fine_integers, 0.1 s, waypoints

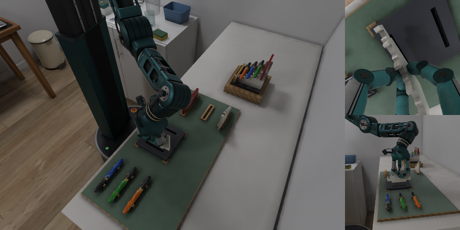R 431 -370 929, 0 7 -100, 94 35 2, 2, tips 0 -6 149, 13 8 153, -6 3 152. Base. Camera 630 -698 1526, -24 59 -77, 92 38 0
43135,-37004,92862,-17698,-25505,-854,228,0,-630,14923,1341,774,15292,-566,327,15155,0,0,0

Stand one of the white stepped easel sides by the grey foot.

43137,-37011,92087,-17698,-25510,-846,1400,0,758,14105,-1485,-883,13252,1865,-1076,13158,-18,0,-5
